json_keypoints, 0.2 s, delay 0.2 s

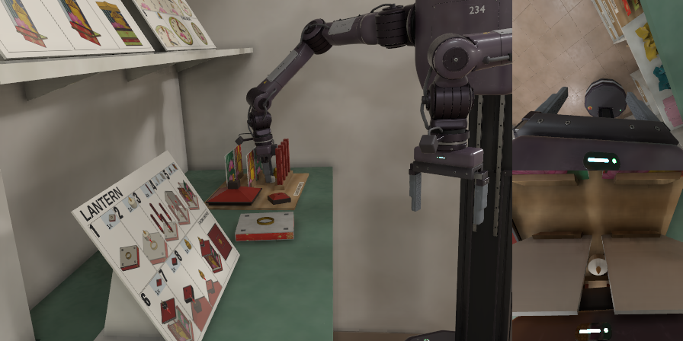R 176 -668 28, -6 8 -99, -78 -63 0, 51. L 503 144 160, 0 0 -100, 0 -100 0, 110. Base. Camera 1336 541 479, -65 -72 -25, -73 68 -7
{"right": {"points": [183.5, -677.7, 146.9, 203.7, -645.7, 27.6, 148.2, -690.3, 27.5]}, "left": {"points": [503.1, 143.7, 280.1, 502.9, 78.8, 160.0, 502.8, 208.8, 160.1]}, "base": [0.0, 0.0, 0.000]}

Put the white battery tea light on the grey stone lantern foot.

{"right": {"points": [184.1, -678.2, 147.0, 189.9, -657.7, 27.7, 163.1, -679.1, 27.6]}, "left": {"points": [503.2, 143.7, 279.9, 503.0, 78.7, 159.9, 503.0, 208.7, 159.8]}, "base": [-0.2, -0.1, 0.000]}
